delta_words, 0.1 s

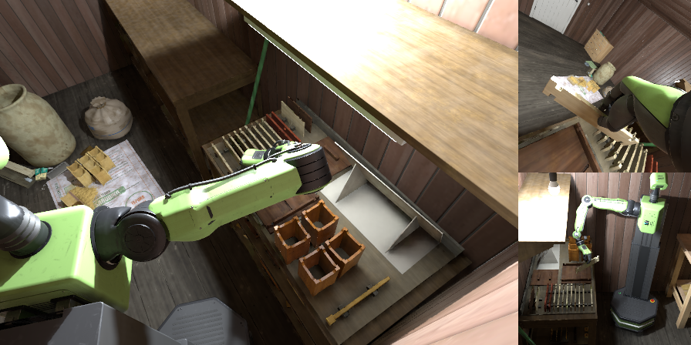R -96 864 658, -17 96 22, -90 -24 37, 5, tips 15 37 124, 23 57 126, 7 58 125, -10 38 59. Base. Camera 1054, -6 80 60, 100 8 0

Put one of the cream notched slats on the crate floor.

R right 12 down 12 away 11 tipaway 1 cw 10 close 5t501508498i499496499m500497499r500500500 B500500500
